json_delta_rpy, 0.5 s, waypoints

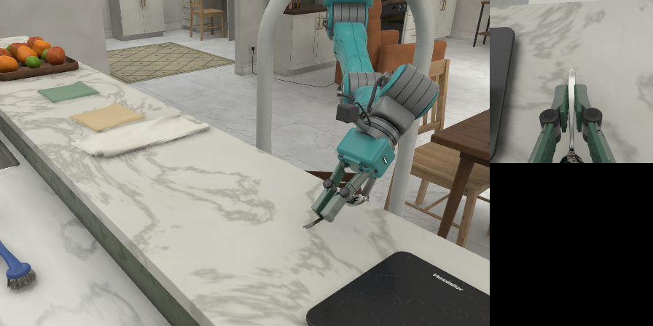R 1240 -111 1116, 54 -54 -64, -71 -70 0, 7. Camera 1837 -177 1479, -89 -9 -44, -10 99 0

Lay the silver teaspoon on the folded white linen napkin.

{"arm": {"position": {"x": -127.4, "y": -141.2, "z": 32.0}, "rotation": {"roll": 0.1, "pitch": 0.2, "yaw": -4.7}, "grip": 0.00}}
